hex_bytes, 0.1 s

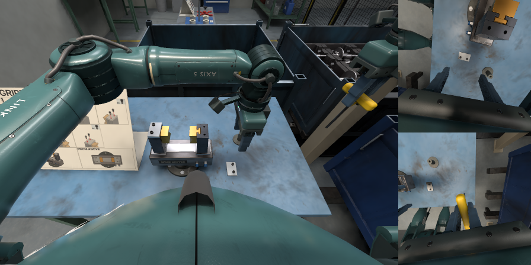R 354 236 291, 0 100 0, 98 0 18, 16. L 117 362 282, -1 100 0, 0 0 100, 68. Base. Head -1 51. Camera 567, 0 77 63, 100 0 0

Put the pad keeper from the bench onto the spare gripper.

800800800800800800FFF7F680093A800800800626800800800800800
